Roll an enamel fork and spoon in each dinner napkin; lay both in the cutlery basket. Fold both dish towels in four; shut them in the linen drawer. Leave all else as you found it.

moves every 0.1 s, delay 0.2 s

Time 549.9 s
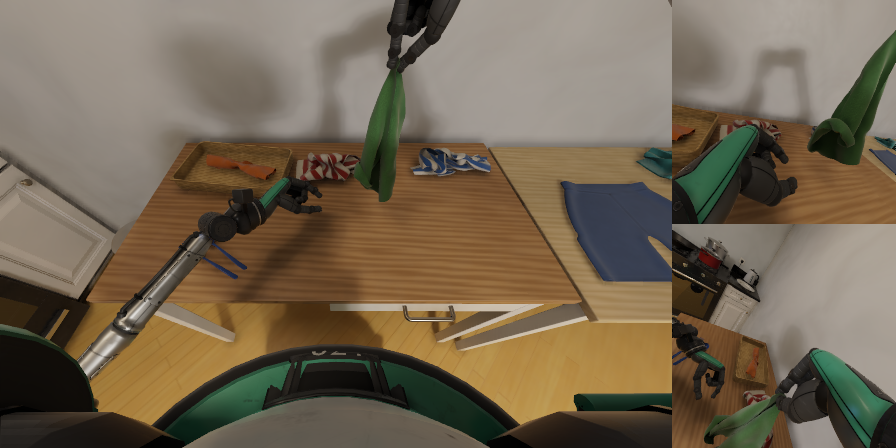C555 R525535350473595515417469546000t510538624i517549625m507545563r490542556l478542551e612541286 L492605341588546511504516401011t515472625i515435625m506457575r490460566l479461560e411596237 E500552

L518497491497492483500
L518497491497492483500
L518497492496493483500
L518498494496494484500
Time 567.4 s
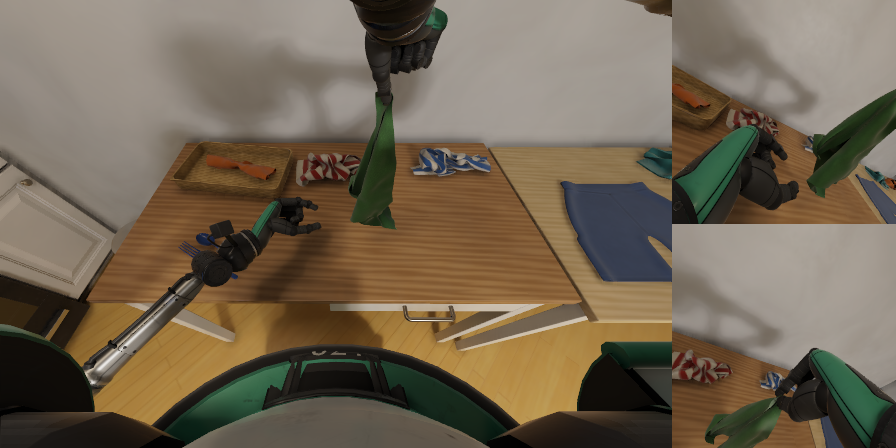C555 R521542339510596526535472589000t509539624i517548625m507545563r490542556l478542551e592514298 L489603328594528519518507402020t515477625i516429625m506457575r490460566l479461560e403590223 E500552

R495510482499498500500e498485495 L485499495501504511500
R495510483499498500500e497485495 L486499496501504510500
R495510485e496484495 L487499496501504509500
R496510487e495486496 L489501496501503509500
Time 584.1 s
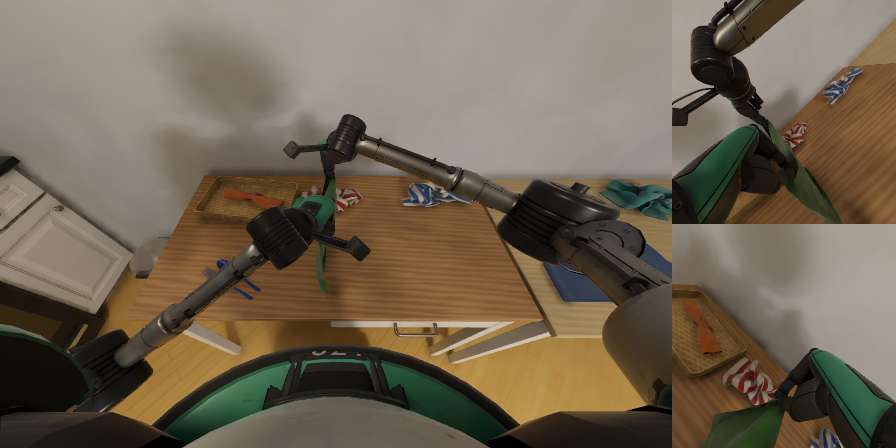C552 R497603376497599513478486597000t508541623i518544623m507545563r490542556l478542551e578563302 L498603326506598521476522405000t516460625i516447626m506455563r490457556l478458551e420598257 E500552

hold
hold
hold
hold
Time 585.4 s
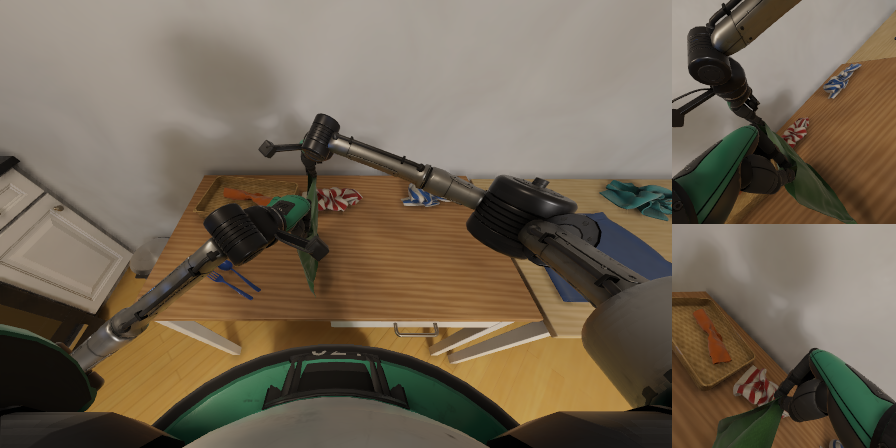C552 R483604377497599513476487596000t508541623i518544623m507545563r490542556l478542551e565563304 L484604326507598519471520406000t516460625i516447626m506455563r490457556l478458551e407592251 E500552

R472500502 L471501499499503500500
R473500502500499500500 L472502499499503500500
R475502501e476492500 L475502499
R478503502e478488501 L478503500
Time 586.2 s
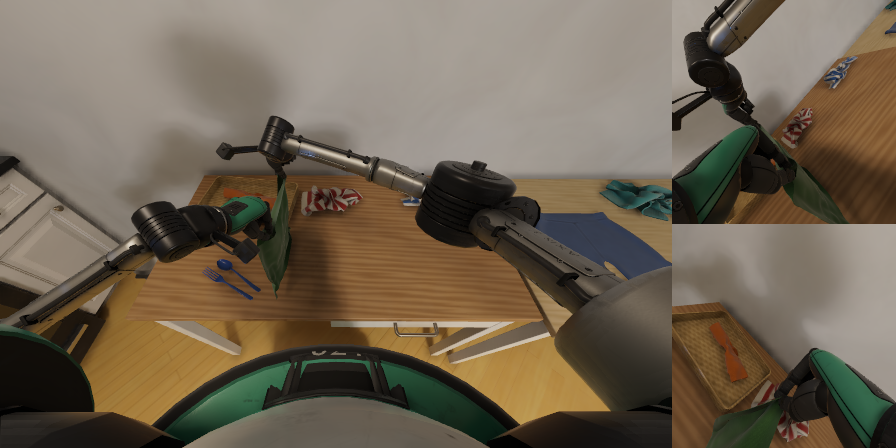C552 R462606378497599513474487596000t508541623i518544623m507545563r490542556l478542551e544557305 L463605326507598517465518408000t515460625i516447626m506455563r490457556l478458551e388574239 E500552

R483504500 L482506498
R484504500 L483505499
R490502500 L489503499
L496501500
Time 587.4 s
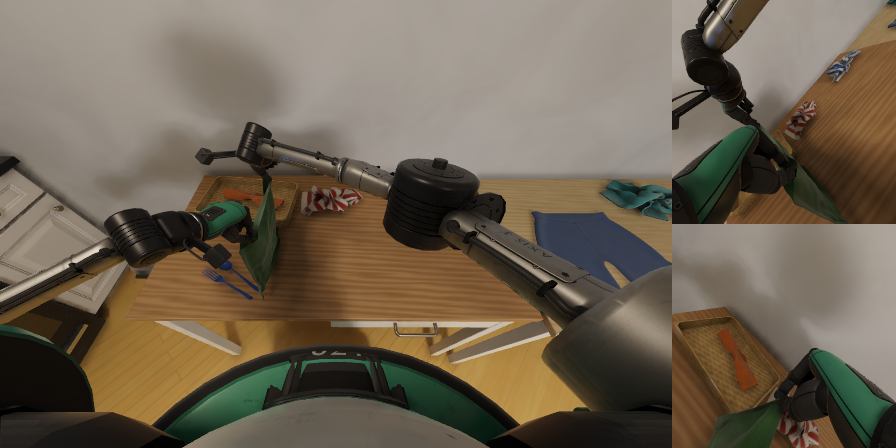C552 R452608377497599513474487596000t508541623i518544623m507545563r490542556l478542551e532554301 L453608325507598517465518408000t515460625i516447626m506455563r490457556l478458551e381562234 E500552

hold
hold
hold
hold
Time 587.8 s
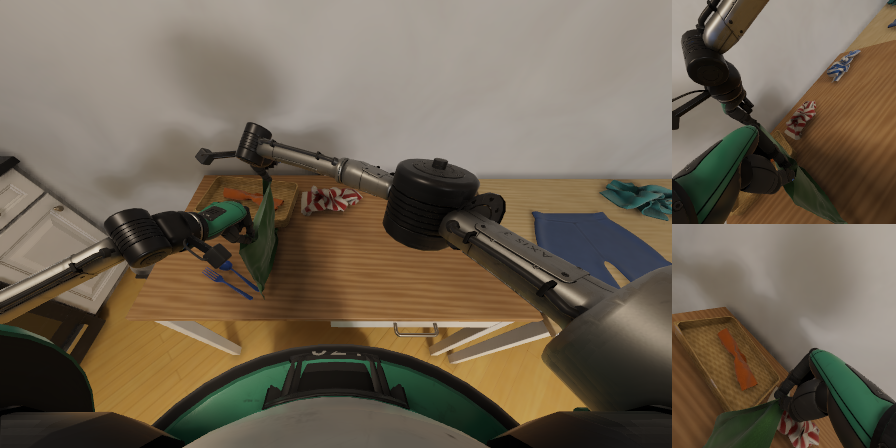C552 R452608377497599513474487596000t508541623i518544623m507545563r490542556l478542551e532554301 L453608325507598517465518408000t515460625i516447626m506455563r490457556l478458551e381562234 E500552

hold
hold
hold
hold
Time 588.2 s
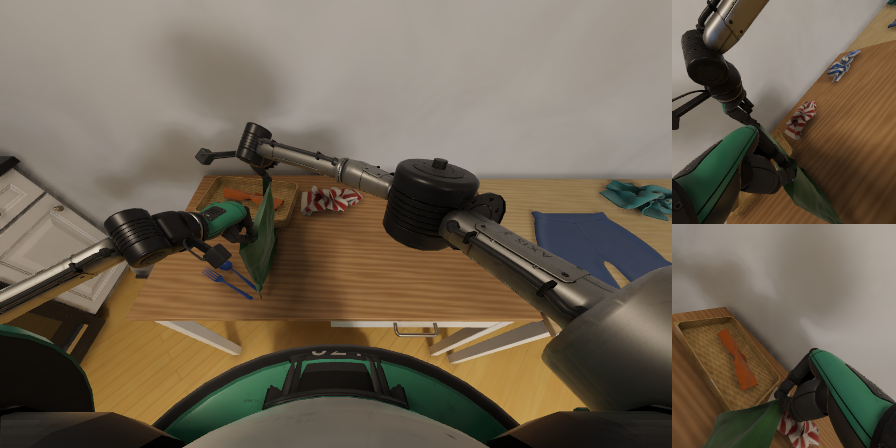C552 R452608377497599513474487596000t508541623i518544623m507545563r490542556l478542551e532554301 L453608325507598517465518408000t515460625i516447626m506455563r490457556l478458551e381562234 E500552

hold
hold
hold
R506505500 L506505500
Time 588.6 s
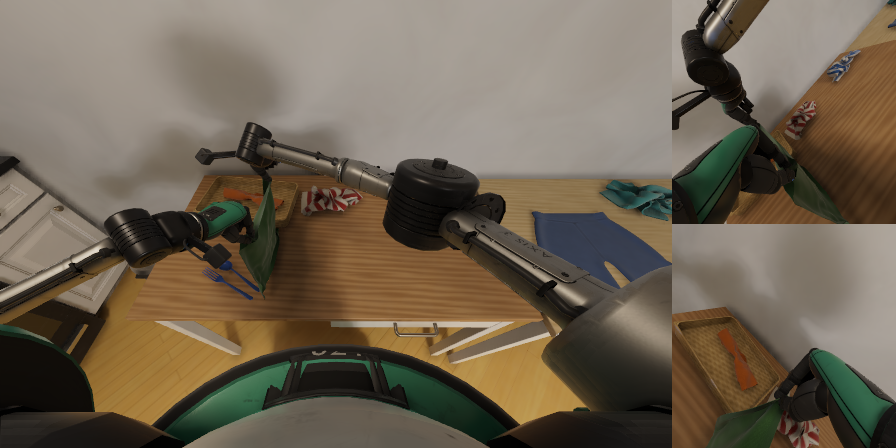C552 R452608377497599513474487596000t508541623i518544623m507545563r490542556l478542551e532554301 L453608325507598517465518408000t515460625i516447626m506455563r490457556l478458551e381562234 E500552

R512509500 L511509500
R515513500 L515512499
R515513501 L516512499
R515513500 L517512500
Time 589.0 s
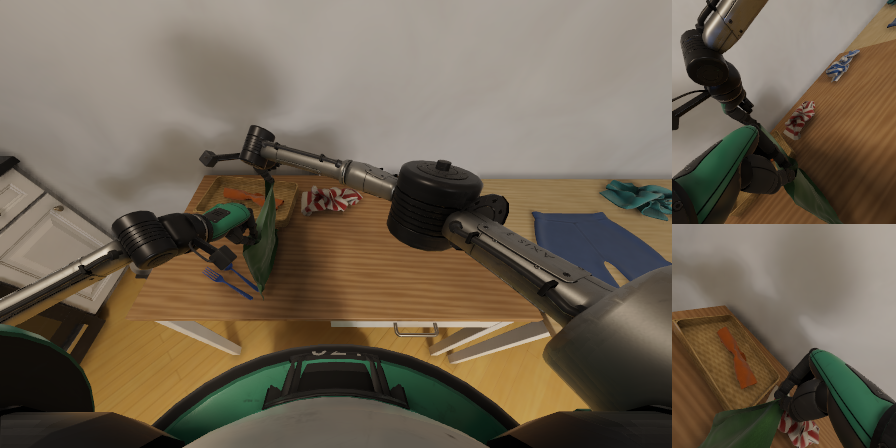C552 R454610377497599513474487596000t508541623i518544623m507545563r490542556l478542551e535556302 L455610325507598517465518408000t515460625i516447626m506455563r490457556l478458551e383566235 E500552

R516514500 L516513501
R516515500 L516513500
R518515501 L516514499
R519515501 L518514499
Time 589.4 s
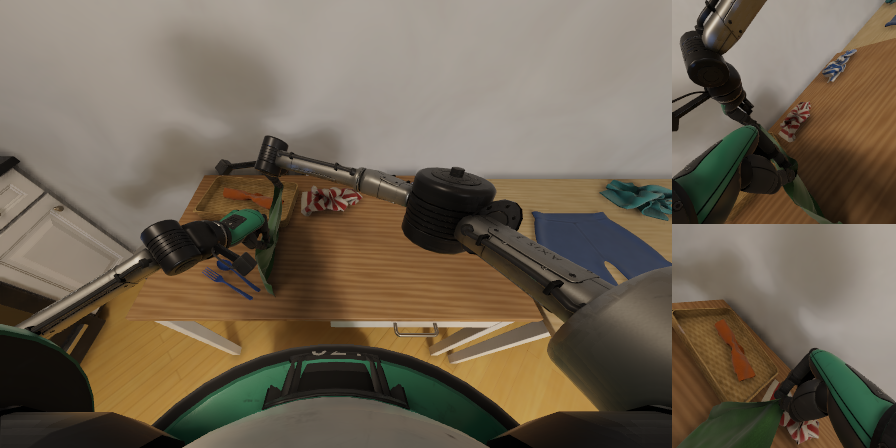C552 R460615377497599513474487596000t508541623i518544623m507545563r490542556l478542551e540559303 L461615326507598517465518408000t515460625i516447626m506455563r490457556l478458551e388575236 E500552

R519515500 L519515500
R519515500e517505501 L520515500
R519516499e517505500 L519515500
R519515500e517506499 L519515500
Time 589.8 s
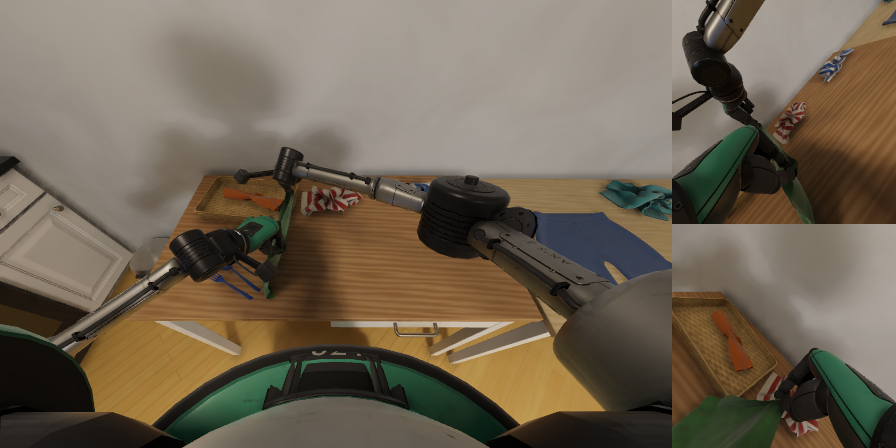C552 R467622377497599513474487596000t508541623i518544623m507545563r490542556l478542551e547563303 L468621326507598517465518408000t516460625i516447626m506455563r490457556l478458551e394583237 E500552

R519515500e516506498 L519515500
R519515500 L520515499
R520515499 L520515499
R520515499 L520515499
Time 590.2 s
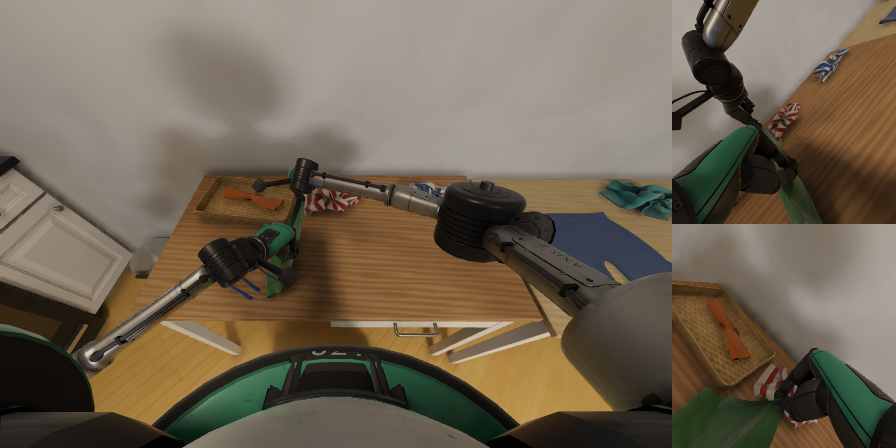C552 R475628377497599513474487596000t508541623i518544623m507545563r490542556l478542551e554565303 L475628326507598517465518408000t516460625i516447626m506455563r490457556l478458551e401590237 E500552

R519514500 L520514500
R518514500 L519515500
R519515501 L518516500
R518515501500501500500 L519516500500499500500
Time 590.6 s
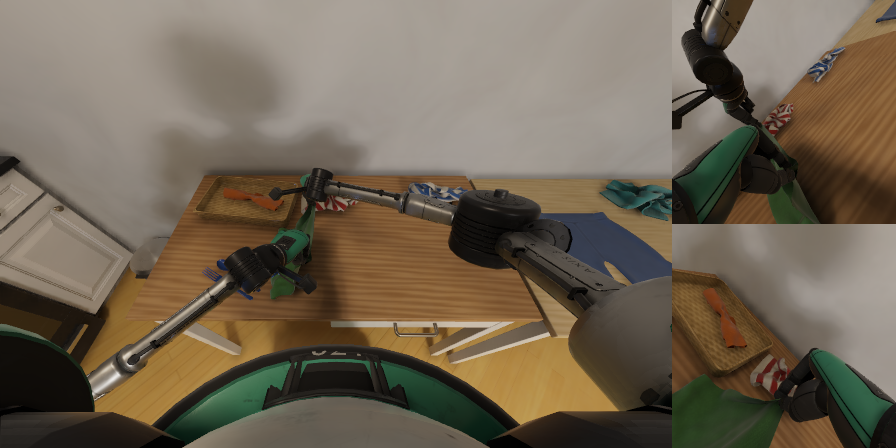C552 R483634377496599513474487596000t508541623i518544623m507545563r490542556l478542551e560568302 L483634326507598517465518408000t516460625i516447626m506455563r490457556l478458551e408595238 E500552

R519515502499502500500 L519515500499498500500
R518515501499502500500 L519516499499498501500
R519516500499502500500e508502498 L518516499499498501500
R518516499499502500500 L519516499498498501500
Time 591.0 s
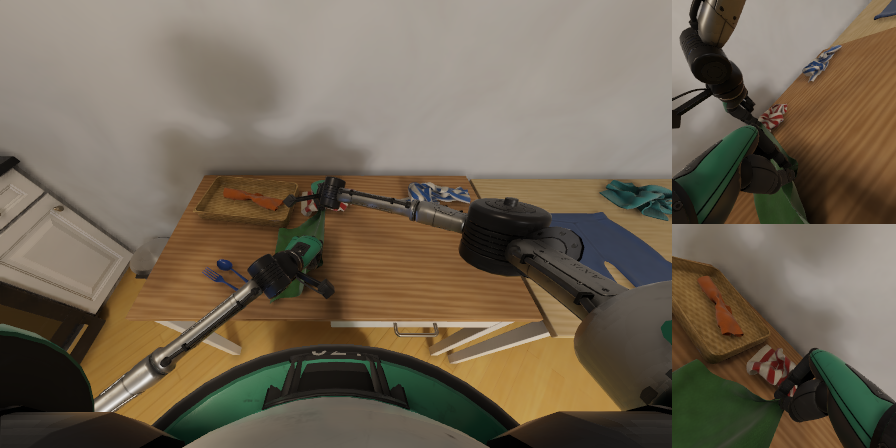C552 R490641378497599512476487596000t508541623i518544623m507545563r490542556l478542551e564570300 L490641326507598516466518408000t516460625i516447626m506455563r490457556l478458551e416600238 E500552

R518515501498502500500 L520515500498498500500
R517516500498502499500 L520515501499497500500
R517516500499502499500 L520515501499497500500
R518515500499502500500 L520514500499498501500
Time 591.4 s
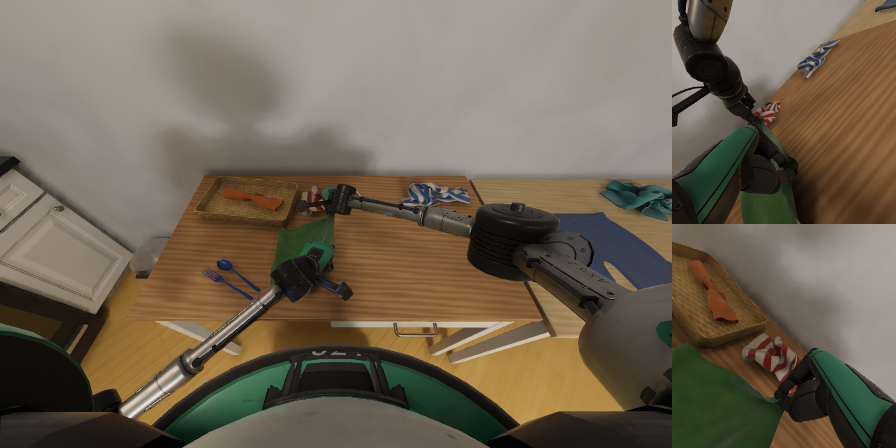C552 R498647378497599510478489597000t508541623i518544623m507545563r490542556l478542551e567572299 L498647326505599514469515406000t516460625i516447626m506455563r490457556l478458551e424603239 E500552

R518515501499502500500 L520513500499498501500
R519516501499502500500 L519514500499497500500
R518516501499502500500 L519515500499497500500e518504505
R517514500499502499500 L519515499499498500500e513502510
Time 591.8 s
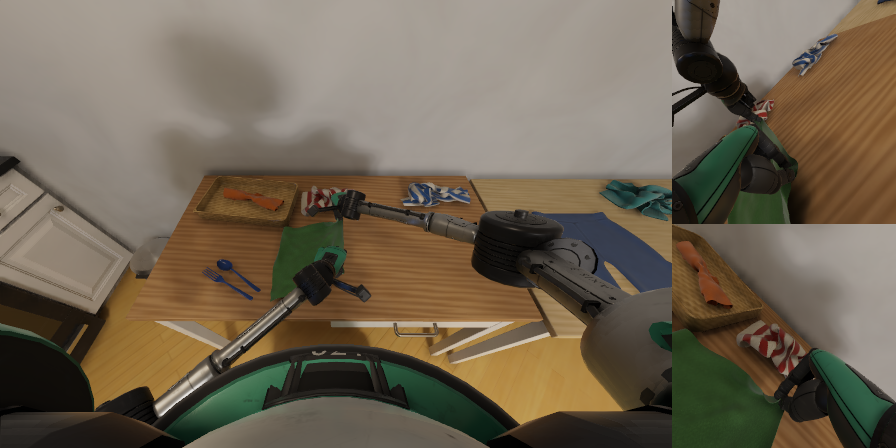C552 R505654378498600509481491598000t508541623i518544623m507545563r490542556l478542551e569574298 L506653326504599512472513405000t516460625i516447626m506455563r490457556l478458551e433606240 E500552

R516513500499502499500 L517514500499498501500e510500514
R516511500 L515511500e510500511
R515510500499501500500 L514509500
R513508500 L514507499
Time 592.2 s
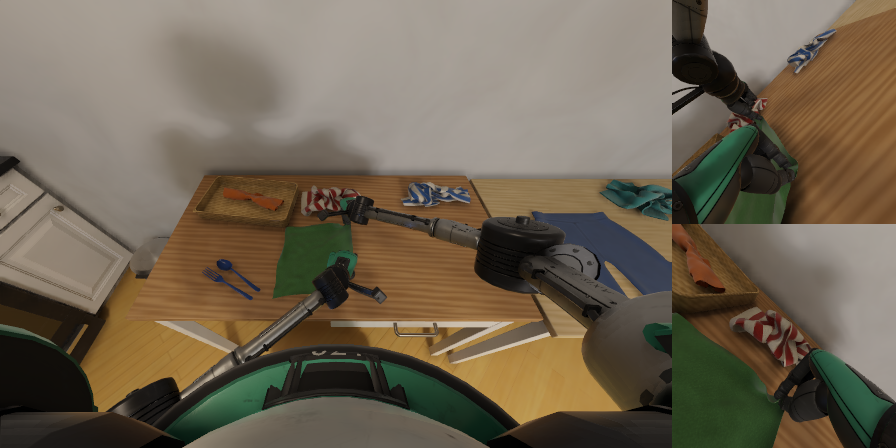C552 R512660378499600507484493598000t508541623i518544623m507545563r490542556l478542551e571576296 L513660327503599511475511404000t516460625i516447626m506455563r490457556l478458551e439607244 E500552

R511506500 L513506499
R512506500 L512506499
R512506500 L510505499
L507503499
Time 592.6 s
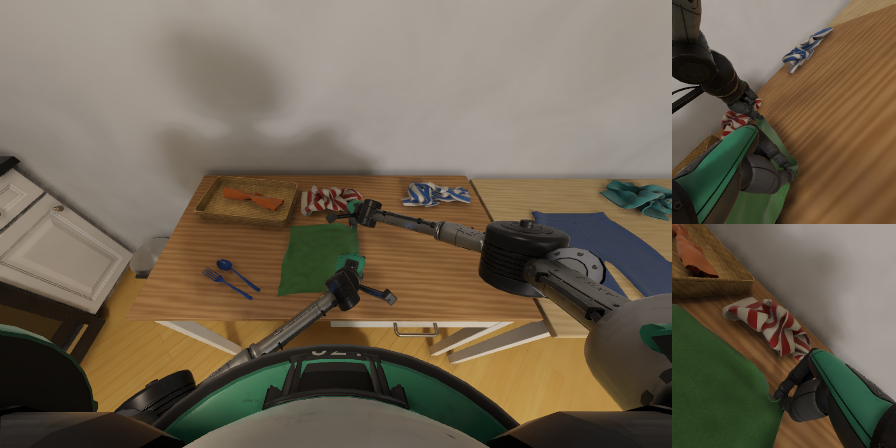C552 R518663378499600506484494599000t508541623i518544623m507545563r490542556l478542551e572576295 L519663327503599511476511404000t516460625i516447626m506455563r490457556l478458551e444607245 E500552

R503501501
hold
hold
R499499500
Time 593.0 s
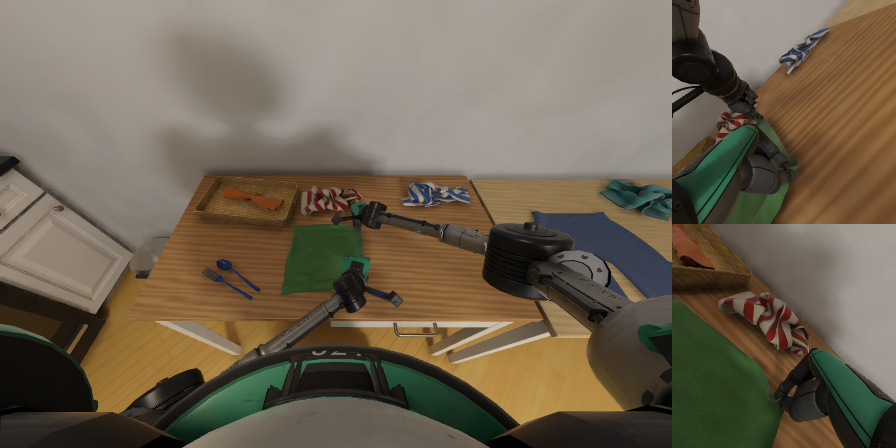C552 R521665378499600506484494599000t508541623i518544623m507545563r490542556l478542551e574577294 L522665326503599511476511404000t516460625i516447626m506455563r490457556l478458551e447607246 E500552

hold
Ri502487494 Lt501479492
R502501501t508508498i500497498m500499502r500500502l500499501 L502501499t501489496i502510496m500501503r500501502l500501501
R504503502t508491501i498517503m500499506r500498506l501497503 L503503498t500507499i500491500m500501506r500501504l501501503
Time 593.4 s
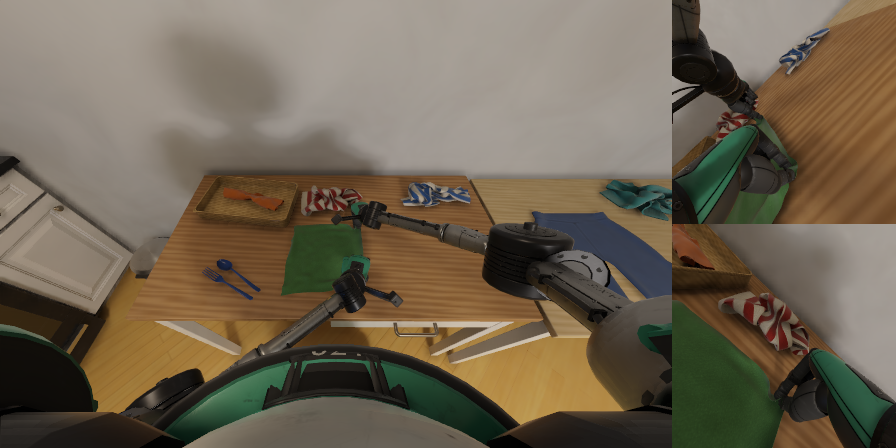C552 R521665378499600506484494599000t508541623i518544623m507545563r490542556l478542551e574577295 L522665326503599511476511404000t516460625i516447626m506455563r490457556l478458551e447607246 E500552

R505503502t507479501i497527503m500498508l501498507 L505505498t500520500i499479500m500502508r500503507l501502507
R505503501t508477501i497531501m500499508r500498507 L505505498t499523499i498477499m500501506r500502508l501501505
R505502501t503483500i499521499m500498504l500500504 L504502498t499517500i498484499m500500503
R504500502t501494500i500508499m500500502r500500502 L503500498t500507499i500495499m500500502r500500502l500500502
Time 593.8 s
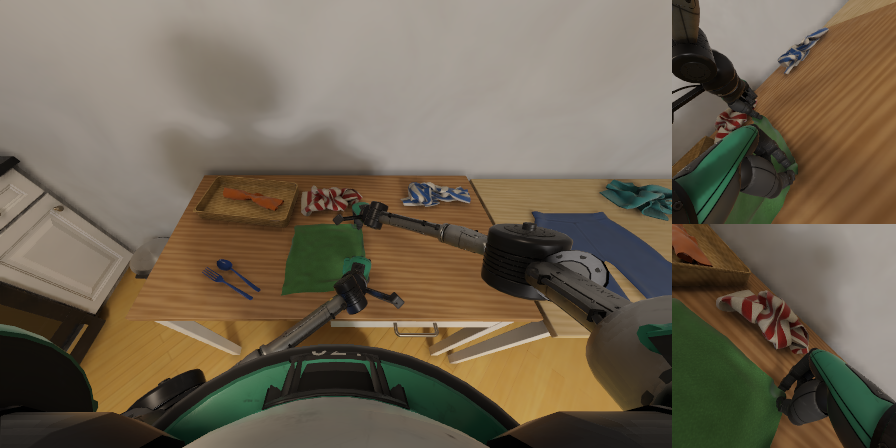C552 R522666379499600506484494599002t513533624i516557625m507544568r490541561l479539554e573577294 L523666326503599511476511404002t516466624i516440626m507456568r490458560l479460554e448607246 E500552

R503498503t500499500m500501502r500500502l500500502 L503499497t500501500m500500503r500500501
R502498503i500499501 L503499498i500501500m500500503r500500501l500500502
R502499503 L503499498
R503499502 L503499497
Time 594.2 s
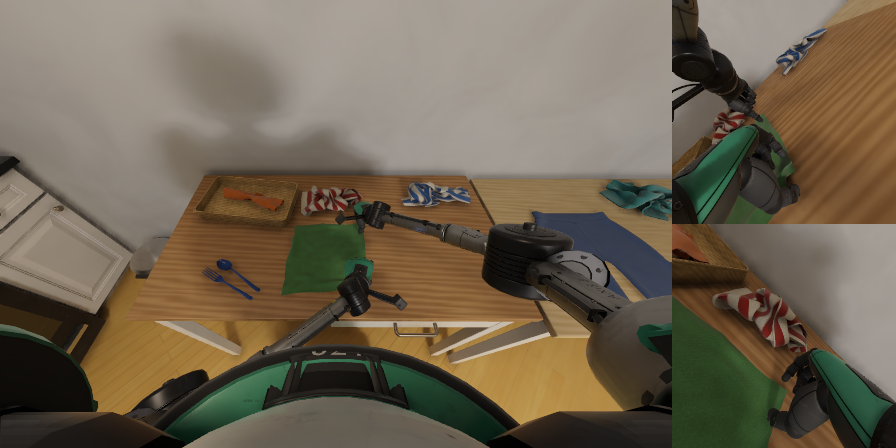C552 R524666380499600506484494599027t515518624i515576625m507543573r490540565l478539559e574577295 L524666325503599511476511404026t515482624i515424625m507457572r490460565l479460558e449607245 E500552

R508496502 L506496496l500501501
R512492502e512492502 L509493496
R514490501 L511491495
R516491501 L511491495
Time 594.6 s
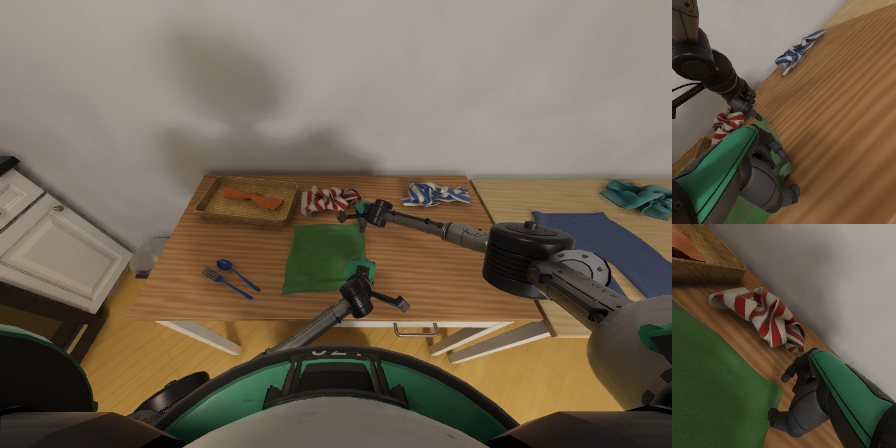C552 R526665381499600506484494599026t515518624i515575626m507544574r490540566l478539560e575576295 L526666324503599511476511404026t515481624i515425625m507457574r490460566l478460559e450607245 E500552

R515491501 L510491495
R515490501 L510491495l501500500
R515490501 L509492495
R515489500 L509492496
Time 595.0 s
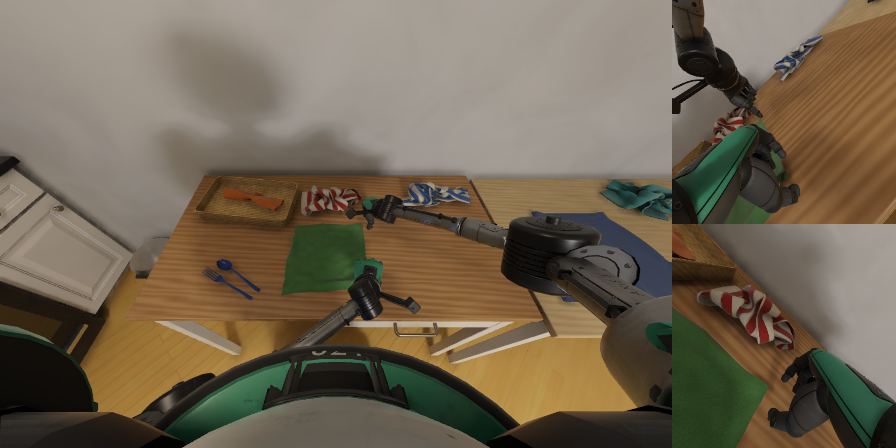C552 R531662381499600507484493599026t515518624i515575626m507544574r490540566l478539560e580573295 L530662322503599511476511404026t515481624i515425625m507457574r490460566l478461560e453607244 E500552

R515487498 L506490497
R516484497 L503488498
R516482496 L501488499
R516481496 L500488500
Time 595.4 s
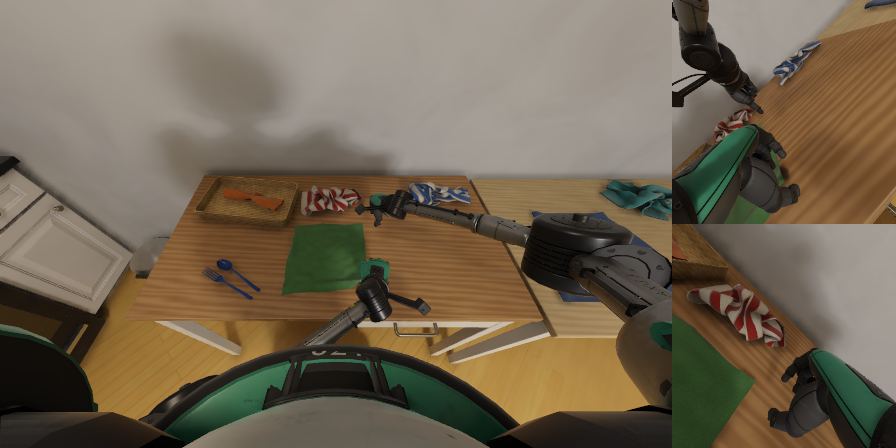C552 R538657381499600507484493599026t515518624i515575626m507544574r490540566l478539560e587571294 L534659320503599511476511404026t515481624i515425625m507457574r490460566l479461560e455607244 E500552

R516482496 L500487500
R515483497 L500488500
R510490498 L500492500
R504496499
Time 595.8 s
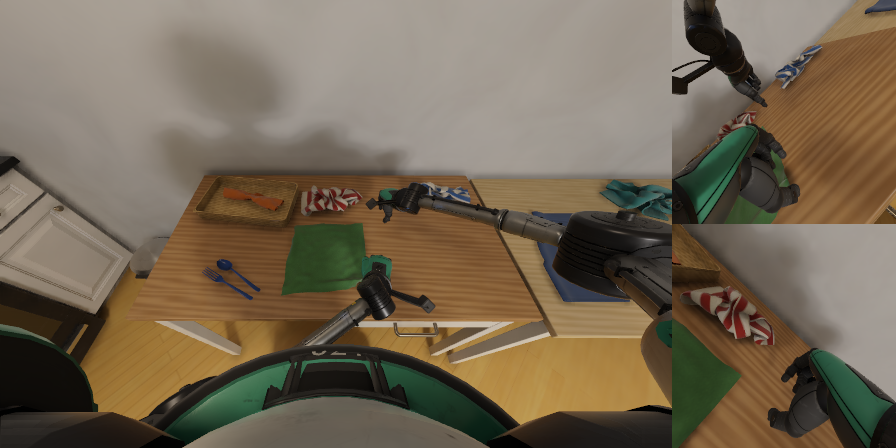C552 R544650380499600507484493599026t515518624i515575626m507544574r490540566l478539560e596567292 L534654320503599511476511404026t515481624i515425625m507457574r490460566l479461560e455607244 E500552

hold
hold
L479497501499501500500e479501500
L458495501499503500500e460501497
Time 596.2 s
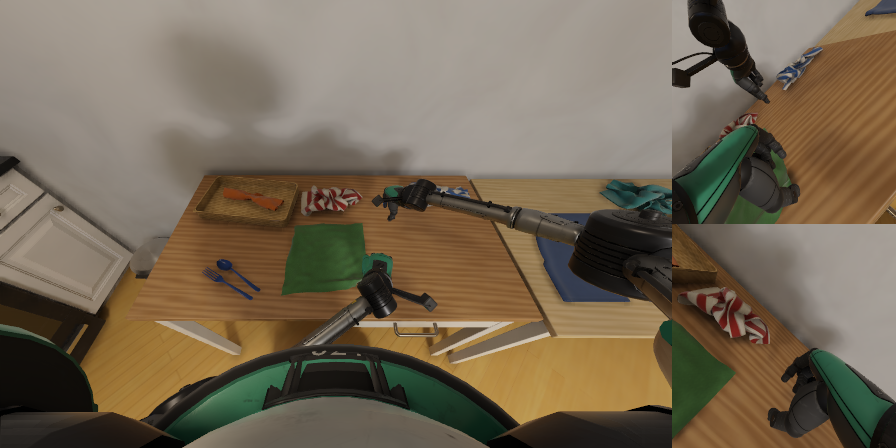C552 R547647379499600506484494599026t515518624i515575626m507544574r490540566l478539560e598565291 L534652320503599511476511404026t515481624i515425625m507457574r490460566l479461560e455607244 E500552

L446494502499503500500e451499494
L446495502499503500500
L447494502499503500500
L448493502499504501500
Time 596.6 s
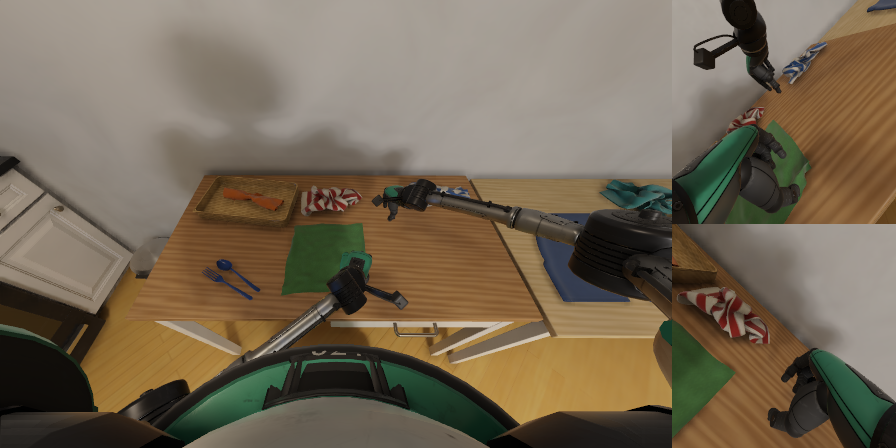C552 R547647380499600506484494599026t515518624i515575626m507544574r490540566l478539560e598565291 L518650321503599510473510404026t515481624i515425625m507457574r490460566l479461560e443607242 E500552

L448492502499504501500
L448492502499504501500
L448494502499503500500
L448496502498503500500e454474498
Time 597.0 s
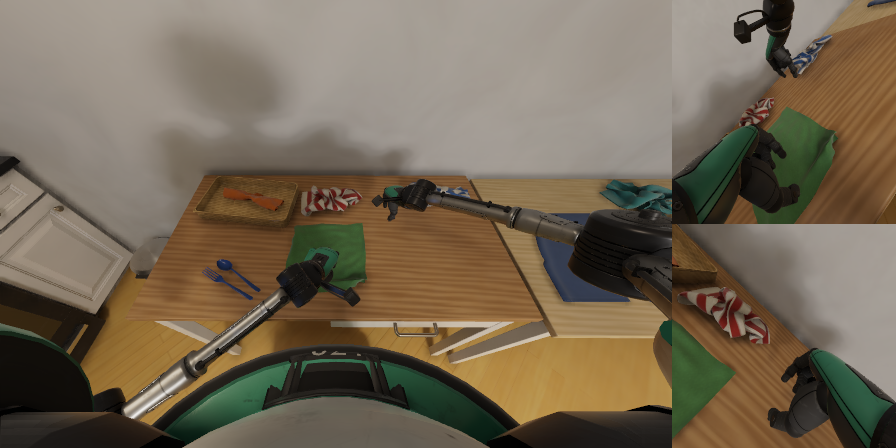C552 R547647379499600506484494599026t515518624i515575626m507544574r490540566l478539560e598565291 L496647321503600509467509406026t515481624i515425625m507457574r490460566l479461560e424603239 E500552

L449499502498503500500e456472499
Re500497502 L450501504499503501500e460470498
L450505503
L449506503499502500500
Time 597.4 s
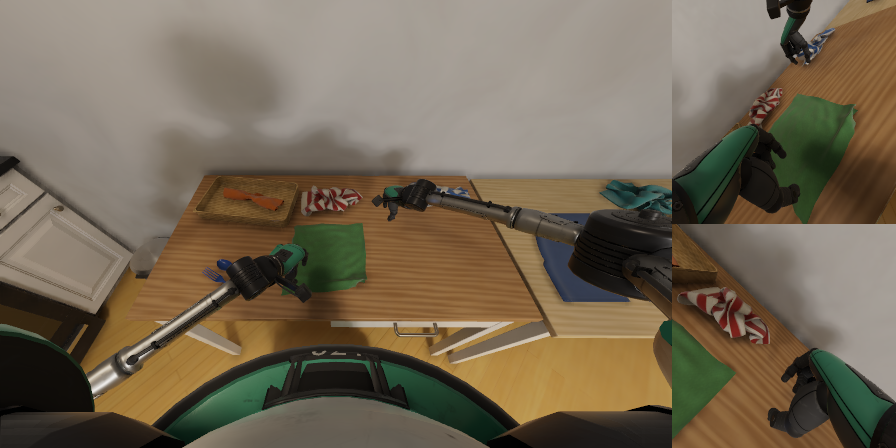C552 R547647379499600506484494599026t515518624i515575626m507544574r490540566l478539560e598565291 L475645322504600507463508407026t515481624i515425625m507457574r490460566l479461560e405593238 E500552

L449507501499502500500
L449507501499503501500
L449507501
L449506502499502500500
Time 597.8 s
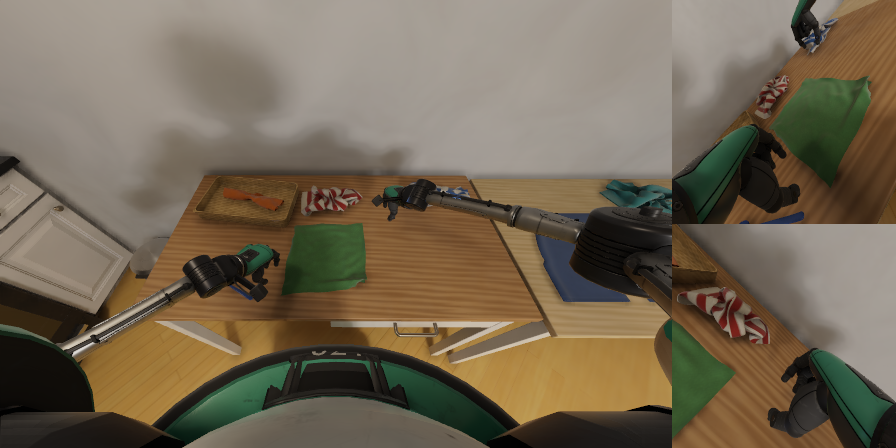C552 R547647380499600506484494599026t515518624i515575626m507544574r490540566l478539560e598564291 L454648322503600506460506408026t515481624i515425625m507457574r490460566l479461560e391580236 E500552

L450506502499503500500
L450506503499503500500
L450508501499502501500
L452507500499502501500
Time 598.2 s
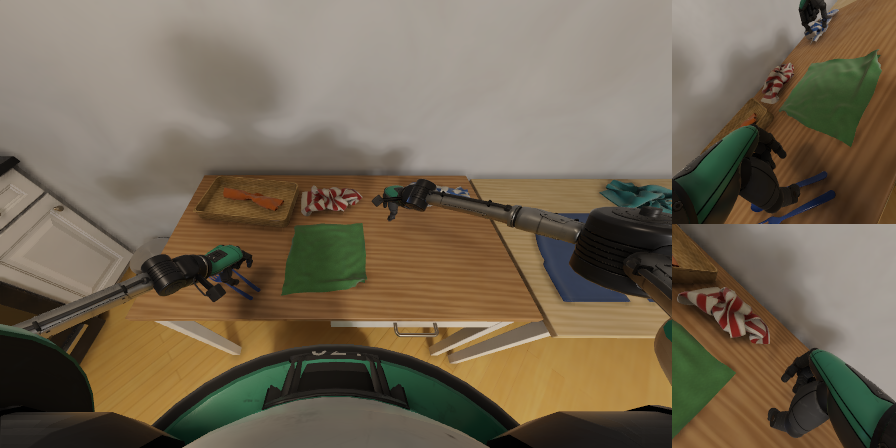C552 R547647380499600506484494599026t515518624i515575626m507544574r490540566l478539560e598564291 L434651323503600505456505410026t515481624i515425625m507457574r490460566l479461560e382564237 E500552

L469504500
hold
L500500499
hold
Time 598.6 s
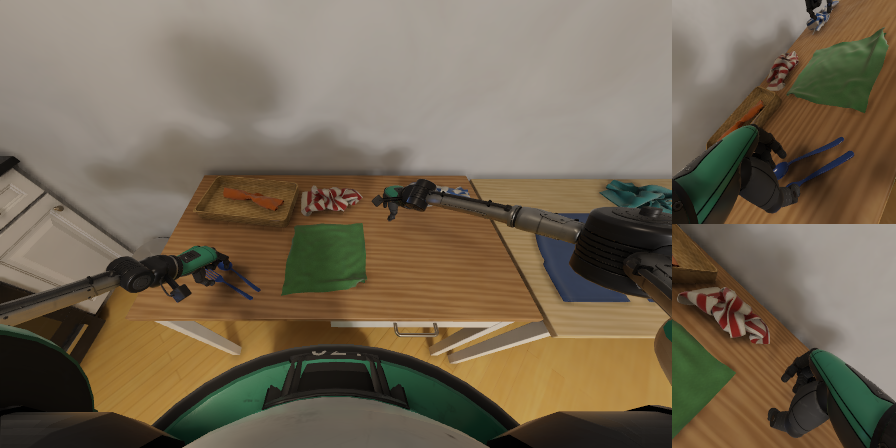C552 R547647379499600506484494599026t515518624i515575626m507544574r490540566l478539560e598564291 L418653323502600504454504411026t515481624i515425625m507457574r490460566l479461560e379554240 E500552

L500500500
Lt500503501i501495501m499500504
L500500500t500513501i503486502m499495522
Lt500523501i503477501m498472544
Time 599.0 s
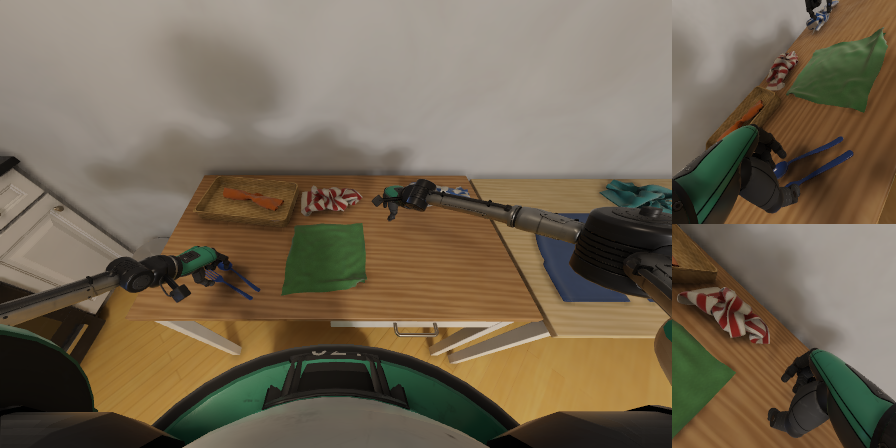C552 R547647379499600506484494599026t515518624i515575626m507544574r490540566l478539560e598564291 L418653323502600503454504411026t515481624i515425625m506457574r490460566l479461560e378554240 E500552

Lt500526498i507476498m499448544
Lt500519497i507484497m498448527
Lm503462507
Lm502482500
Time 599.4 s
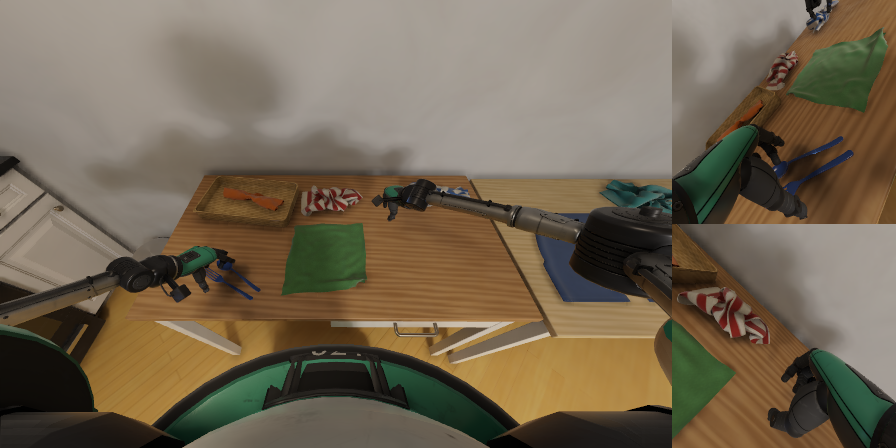C552 R547647379499600506484494599026t515518624i515575626m507544574r490540566l478539560e598564291 L418653323502600503454504411081t515506625i520399626m504421623r490460566l479461560e378554240 E500552

hold
L500500500t500498501i500501500m501504500
L500503500t500492501i500507500m500512500
L501507499t500489501i500510500m500513500
